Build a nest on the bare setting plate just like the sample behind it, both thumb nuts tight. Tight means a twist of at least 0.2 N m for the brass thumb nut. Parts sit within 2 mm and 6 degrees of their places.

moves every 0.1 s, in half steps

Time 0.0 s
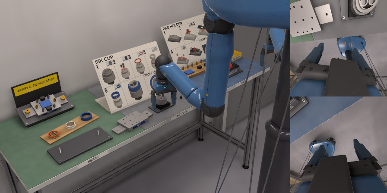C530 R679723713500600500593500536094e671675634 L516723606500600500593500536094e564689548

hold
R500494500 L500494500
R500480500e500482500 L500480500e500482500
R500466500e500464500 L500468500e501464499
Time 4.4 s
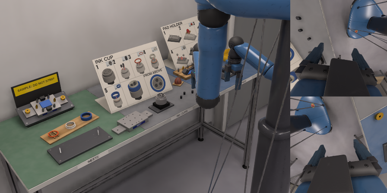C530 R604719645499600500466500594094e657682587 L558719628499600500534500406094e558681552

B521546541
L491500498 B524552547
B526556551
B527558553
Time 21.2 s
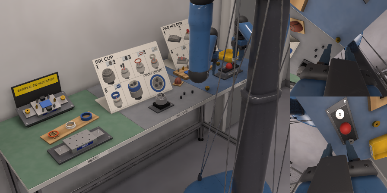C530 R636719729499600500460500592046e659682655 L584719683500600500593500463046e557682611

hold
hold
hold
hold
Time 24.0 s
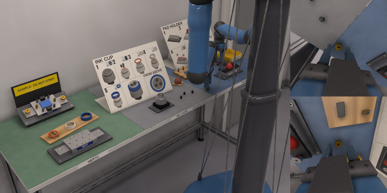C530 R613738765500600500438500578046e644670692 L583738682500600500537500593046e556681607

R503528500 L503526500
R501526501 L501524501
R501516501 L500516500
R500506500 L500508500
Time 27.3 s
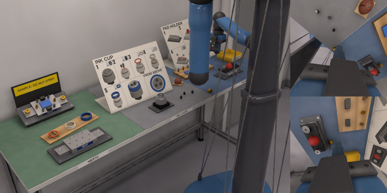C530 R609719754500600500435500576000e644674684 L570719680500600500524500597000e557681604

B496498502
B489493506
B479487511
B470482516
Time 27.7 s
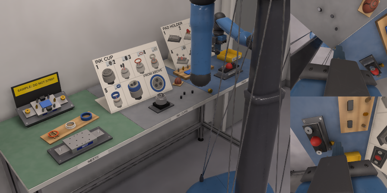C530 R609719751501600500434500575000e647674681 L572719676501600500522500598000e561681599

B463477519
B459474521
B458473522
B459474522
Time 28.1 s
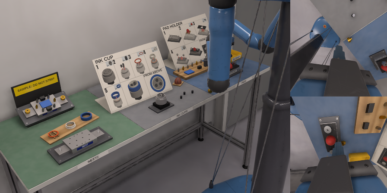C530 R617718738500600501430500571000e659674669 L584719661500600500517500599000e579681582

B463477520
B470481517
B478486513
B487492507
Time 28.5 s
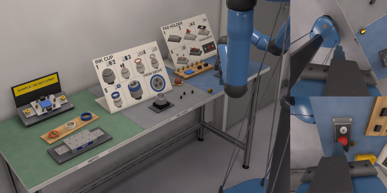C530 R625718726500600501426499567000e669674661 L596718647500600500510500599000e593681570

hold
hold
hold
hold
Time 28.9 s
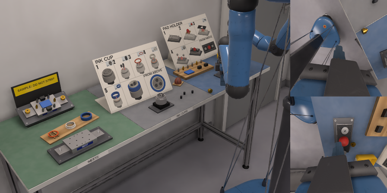C530 R624719726500600500425500567000e670674661 L596719647500600500510500599000e594681569

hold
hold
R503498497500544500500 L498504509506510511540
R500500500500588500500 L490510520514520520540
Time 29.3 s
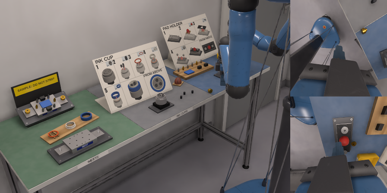C530 R625718726500600500435500576000e670674661 L596719647497600502513498599000e594681569

R497500503500604500500 L487514523516524525540
R499500504501600501540 L486512525516524525540
R498500517502576504540 L489510525514524523528
R499502531500550506540 L490510523514524523500
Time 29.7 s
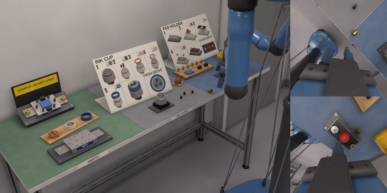C530 R625719727500600501495499600000e670673662 L594722652482597514530492595039e592680567

R498502538502538507540 L493510523516524525500
R497502543503536508540 L491510525516524525500
R497502543503536508533 L490510523517524523500
R495502541502536507500 L489510525517524523500
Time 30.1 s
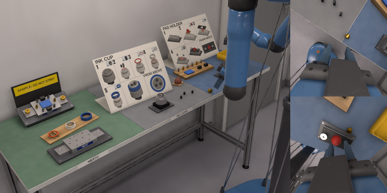C530 R624719737494600504529498596042e669671667 L591724658467589531551489585046e589680563

R495502541502536507500 L491510525516524525500
R498502541503536508500 L493508523516524525500
R498506538503536508500 L493508523516524525500
R498512533502536507500 L493508523517524523500
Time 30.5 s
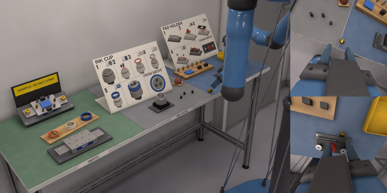C530 R623720746490599507554499584047e668668672 L589726664458578547567491573046e587679561

R499526528503536505500 L494508524515524522500
R500540521506534505500 L494508524514524523500
R501554511504530504500 L494508522516524525500
R500556503503526503500 L494512522515522522500
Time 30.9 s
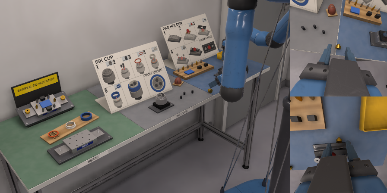C530 R623729750489599512574500567047e668667673 L588728669456563563581498559046e585678558

R500536500503516503500 L493522520509514514500
R500514500 L492528517
R500502500 L495520509
L499510501
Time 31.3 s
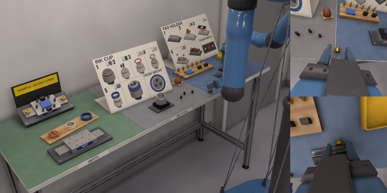C530 R623734751488598514579500562047e668668672 L586733673456558569584500554046e587679560

hold
L500500500
hold
hold
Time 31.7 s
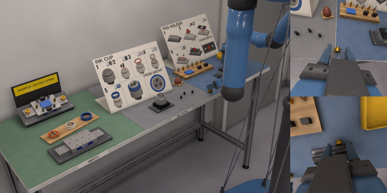C530 R622734750488598514579500562047e668668672 L586734673456558569584500554046e587679560

R499516501 L492512509
R497532503499500499500 L488526516500498500500
R499538501 L491532513
R499534501 L496532507
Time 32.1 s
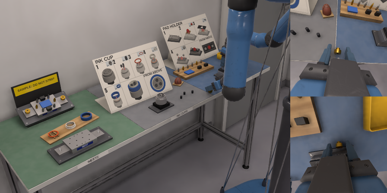C530 R622740751489598514579500562047e667666674 L585739675456558568584500554046e589679562

R500522500 L499522501
R500508500 L500510500
hold
hold
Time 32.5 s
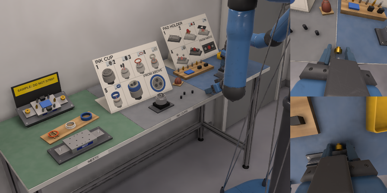C530 R622743751489598514579500562047e666666675 L584742676456558568584500554046e589680564

R500500500500500500460 L501500499500500500460
R500500500500500500460 L500500500500500500460
R500500500500500500460 L499500499500500500460
R501500499500500500460
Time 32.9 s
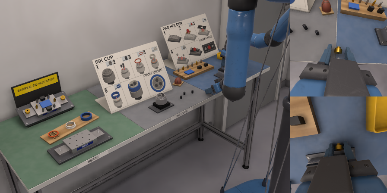C530 R622743751489598514579500562034e666666675 L584742676456558568584500554044e589680564

L501498499500500500463
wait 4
L500500500
hold
hold
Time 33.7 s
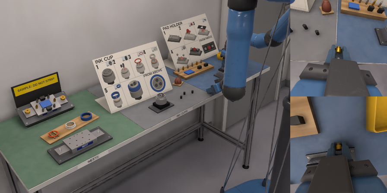C530 R622743751489598514579500562023e666666675 L585742675456558568584500554023e589680564

R500472500 L500470500
R501442499499500499500 L501442499
R505422491496500496500 L504434493497500497500
R512414481491500492500 L508438488493498496500
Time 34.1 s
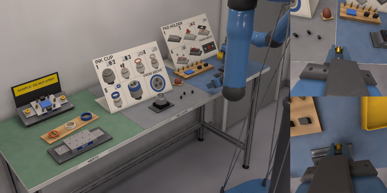C530 R623732750490599513579500562023e667667673 L585732675456559568584500554023e588679561

R517424466482500487500 L516458474482498490500
R517442454478504483500 L523480462474500484500
R504466450484518488500 L527488457469500480500
R489484450493530496500 L530490454468500479500
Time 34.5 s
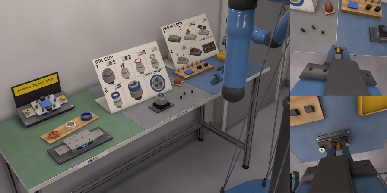C530 R626720743499600502581500559023e666667672 L589726669462572558584500555023e587678559

R477494447499536499500 L531490453468500479500
R473496446500538500500 L531490450466500478500
R473500446499536501500 L531490450466500478500
R473500446499536501500 L531488453466500481500
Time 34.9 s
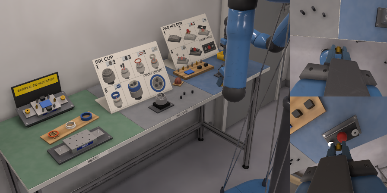C530 R620719730500600500595500532023e666671665 L597723657477591535584500554023e588679560

R470500446500536500500 L531488453466500481500
R472500448500536500500 L529488453468498479500
R472500448500536500500 L522488455468498479500
R471500445499536501500 L513488458468498479500
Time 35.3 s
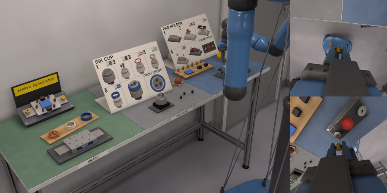C530 R615719719500600501600500508023e666674658 L602721648490598515584500555023e590680563

R473498446499536501500 L492490464476490484500
R473500446500538500500 L466492469485482492500
R470500446500538500500 L431496476494474497500
R470498446500536500500 L401500481500466500500
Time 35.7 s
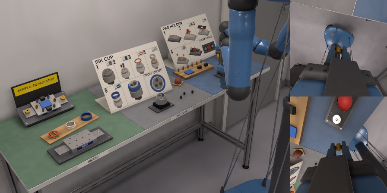C530 R608719706500600501597500476023e666675653 L595718640500600500576500564023e594680562

R473500446497536500500 L390500482499464501500
R472500448499536501500 L389498484499464501500
R472500448500536500500 L389500484500464503500
R472500448500536500500 L389500484499464504500
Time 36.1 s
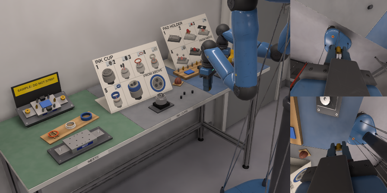C530 R601719694500600500587500450023e665676648 L571718636501600501556499583023e602680565

R473498449499536501500 L389500484499464504500
R475498453499534501500 L387500485500466503500
R484500470500520500500 L387500485499466501500
R495500490500506500500 L387498485499464501500
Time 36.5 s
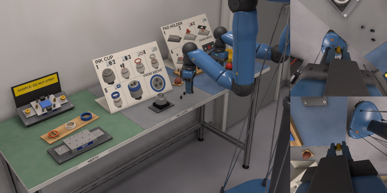C530 R597719684500600501573500432023e664676645 L547718632501600500533499595023e600681576

R500500500 L389498484499464501500
L390500485499466501500
L399500487500468503500
L414498488500466503500
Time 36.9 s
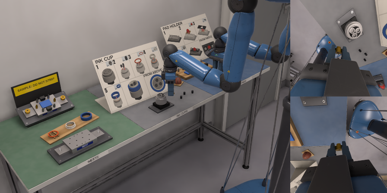C530 R597719684500600500573500431023e665676645 L524718628500600501507499600023e588681586

L449498492499444501500
L483498498499420501500
L500498500499408501500
L503498500501406501500
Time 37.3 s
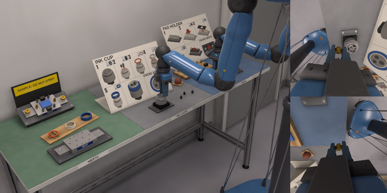C530 R596719684500600500573500432023e665676645 L517718627500600500454500589023e584681588

L501500501501408501500
L500500500500414500500
L499500499500446500500
hold
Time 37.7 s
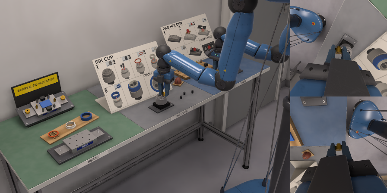C530 R597719684500600500573500432023e665676645 L517718627499600500413500548023e584681588

L500498500
hold
hold
hold
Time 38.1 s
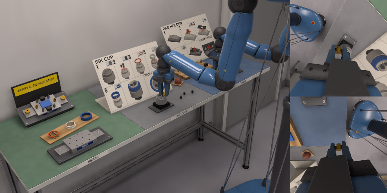C530 R597719684500600500573500432023e665676645 L517718627499600500412499548023e584681588

L500500500 B501502501
B502507503
B503514506
B505521509
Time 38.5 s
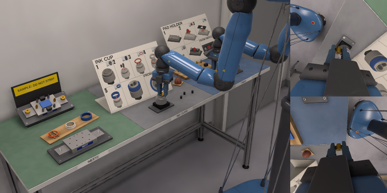C530 R593719683499600500574501432023e661676645 L515718625499600500412499547023e581681587

B507528513
B508535516
B509541518
B510546520
